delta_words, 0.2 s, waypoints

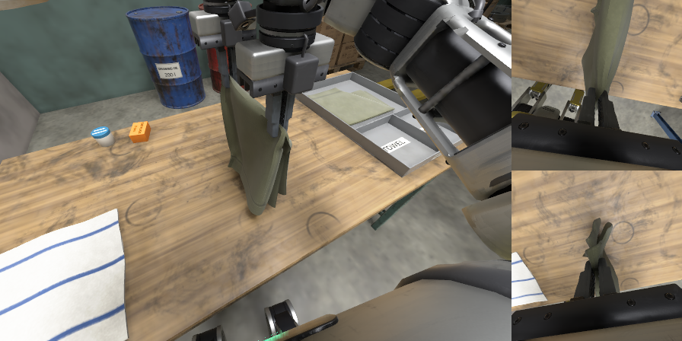R -58 190 434, 0 100 0, 89 0 46, 8. L 35 189 260, 0 100 0, 89 0 46, 7. Base. Head -17 49. Camera 467, 0 75 66, 100 0 0

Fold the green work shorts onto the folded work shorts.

R right 1 up 2 away 1 cw 1 close 1 L left 3 up 2 near 2 tipnear 1 cw 2 close 1 B500500500
